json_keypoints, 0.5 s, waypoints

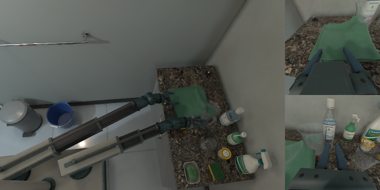R 226 -978 963, 0 -95 -30, -100 0 0, 19. L 439 -826 915, 18 -84 -51, -98 -21 0, 72. Camera -75 -442 2075, 43 -12 -90, -11 -99 7
{"right": {"points": [225.8, -863.4, 999.3, 245.1, -977.8, 963.0, 206.2, -977.7, 963.0]}, "left": {"points": [416.8, -725.0, 975.5, 393.6, -835.8, 914.6, 483.6, -816.6, 915.0]}}

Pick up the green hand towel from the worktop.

{"right": {"points": [225.2, -863.0, 988.3, 244.6, -977.7, 953.0, 205.7, -977.7, 953.1]}, "left": {"points": [416.5, -723.8, 964.4, 393.5, -835.4, 904.9, 483.5, -816.2, 905.2]}}
